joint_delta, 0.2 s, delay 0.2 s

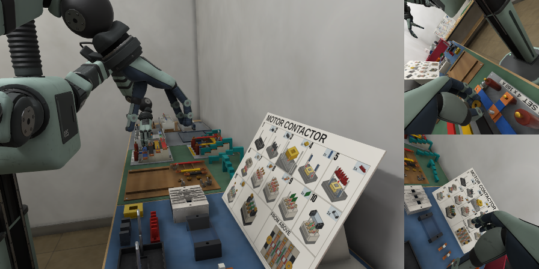R joints 170 74 59 130 84 -23 -49, 368 -293 304, -1 0 -100, 95 30 0, 81, tips 13 -10 103, 18 89 104, 3 90 105, -11 90 102. L joints 143 47 -48 90 -46 -61 -118, 301 474 66, 0 -4 -100, -1 100 -4, 11, tips 13 -28 105, 20 -51 105, 4 -53 105, -8 -35 47. Torso joints 742. Base. Camera 367 -780 394, 16 96 -23, 98 -17 -4

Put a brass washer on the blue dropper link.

R500500500500500500499500 L486528503474501498497489t501486495i498506498m500508497r500499500 B500500500
